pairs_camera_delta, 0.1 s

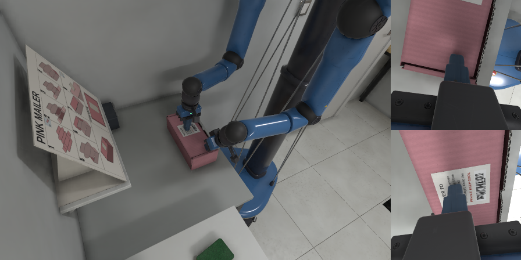R -39 -14 1046, -12 68 73, 87 -28 40, 0. L 53 70 984, -37 28 88, 85 -28 45, 0. Base. Camera 875, 8 -66 -75

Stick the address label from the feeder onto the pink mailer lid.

R: position x=-19 y=+6 z=-9 grip=+1 | L: position x=+1 y=+2 z=+2 rotation rx=+0.0 ry=+0.2 rz=-0.2 grip=+1 | base forward=+0 left=+0 turn_left=+0.0
